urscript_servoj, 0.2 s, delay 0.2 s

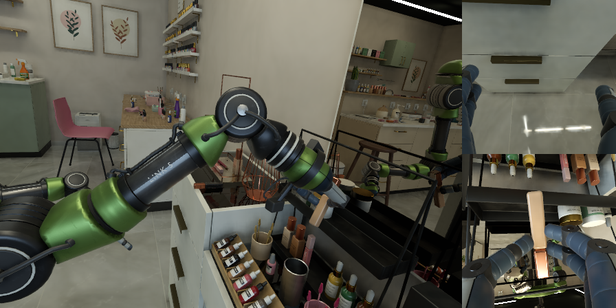R joints 1 43 86 -27 -73 -94, 842 -255 1028, 74 22 -64, -28 96 0, 11, tips 0 -14 145, 12 14 146, -12 14 146. L joints 19 -17 105 58 -73 37, 502 226 675, 76 -5 -65, -8 -100 -2, 126, tips 0 75 145, 12 -74 147, -12 -74 147. Torso joints 495. Camera 503 -580 1231, 38 88 -30, 93 -36 11
servoj([0.0257, 0.7482, 1.4934, -0.4689, -1.2757, -1.6387]) # right
rq_move(233) # right
set_thumb([0.000, -0.014, 0.145]) # right
set_index([0.012, 0.014, 0.146]) # right
set_middle([-0.012, 0.014, 0.146]) # right
servoj([0.3255, -0.2889, 1.8373, 1.0161, -1.2695, 0.6426]) # left
rq_move(0) # left
set_thumb([0.000, 0.075, 0.145]) # left
set_index([0.012, -0.074, 0.147]) # left
set_middle([-0.012, -0.074, 0.147]) # left
set_torso([0.495])

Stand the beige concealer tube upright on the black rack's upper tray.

servoj([0.0132, 0.7532, 1.3400, -0.5269, -0.9956, -1.4057]) # right
rq_move(255) # right
set_thumb([0.000, -0.002, 0.140]) # right
set_index([0.012, 0.004, 0.143]) # right
set_middle([-0.012, 0.005, 0.142]) # right
